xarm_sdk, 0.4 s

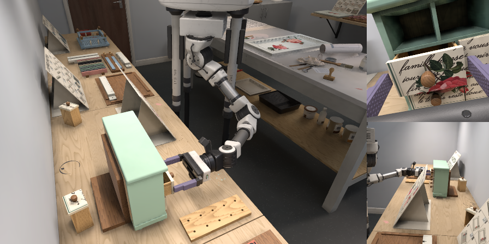R 858 26 132, 64 -77 2, -77 -64 0, 108. Base. Camera 1406 208 718, -81 -20 -55, -24 97 0
arm.set_servo_cartesian([857.6, 26.0, 131.7, 7.5, -88.8, 122.6])
arm.set_gripper_position(838)
base.move(0.0, 0.0, 0.0)

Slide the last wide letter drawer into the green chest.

arm.set_servo_cartesian([850.0, 34.8, 131.3, 8.1, -88.8, 121.8])
